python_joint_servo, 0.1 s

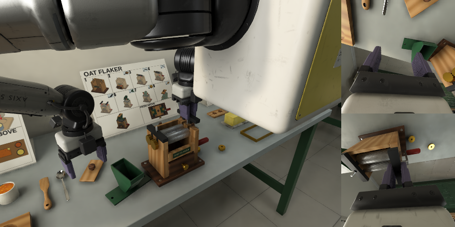R joints 79 15 -109 128 -112 80 -63, 285 -7 1040, 0 0 -100, 0 -100 0, 17. L joints 82 73 -124 134 -124 63 -97, 290 326 987, 0 0 -100, 21 -98 0, 75. Torso joints 581. Base. Camera -189 381 1349, 74 -50 -45, -56 -83 -1
right.servo_j([1.380, 0.268, -1.894, 2.240, -1.955, 1.403, -1.106])
right.gripper.move(0.017)
left.servo_j([1.430, 1.267, -2.171, 2.345, -2.163, 1.104, -1.699])
left.gripper.move(0.075)
torso.move(0.581)
base.move(0.000, 0.000, 0.000)

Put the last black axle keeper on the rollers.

right.servo_j([1.374, 0.268, -1.900, 2.232, -1.964, 1.399, -1.109])
right.gripper.move(0.007)
